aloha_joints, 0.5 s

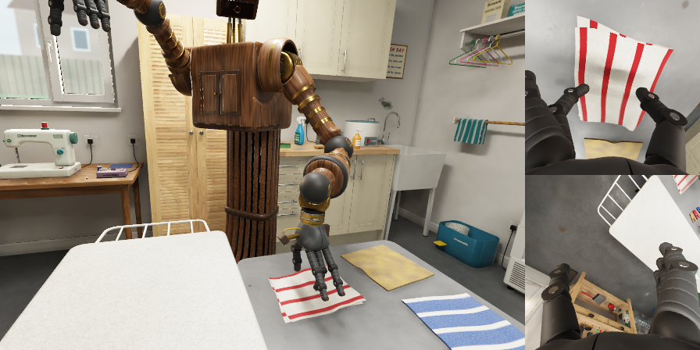R joints 111 -21 3 8 -112 -67, 676 14 1379, 0 0 -100, 0 100 0, 126, tips 0 -75 145, 23 74 147, 0 74 147, -23 74 147. L joints -3 39 88 40 -83 52, 437 490 804, 5 0 -100, -60 -80 -3, 70, tips 0 45 145, 23 -102 129, 0 -43 147, -23 -103 129. Torso joints 851. Camera 1038 668 1220, -86 -45 -24, -47 88 3
[-0.050, 0.689, 1.543, 0.691, -1.452, 0.912, 0.56, 0.000, 0.045, 0.145, 0.023, -0.102, 0.129, 0.000, -0.043, 0.147, -0.023, -0.103, 0.129, 1.936, -0.366, 0.049, 0.139, -1.960, -1.174, 1.00, 0.000, -0.075, 0.145, 0.023, 0.074, 0.147, 0.000, 0.074, 0.147, -0.023, 0.074, 0.147, 0.851]

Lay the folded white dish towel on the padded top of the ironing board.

[-0.026, 0.658, 1.535, 0.653, -1.424, 1.284, 0.54, 0.000, 0.044, 0.144, 0.023, -0.103, 0.128, 0.000, -0.042, 0.147, -0.023, -0.104, 0.128, 1.936, -0.366, 0.050, 0.139, -1.961, -1.174, 1.00, 0.000, -0.075, 0.145, 0.023, 0.074, 0.147, 0.000, 0.074, 0.147, -0.023, 0.074, 0.147, 0.851]
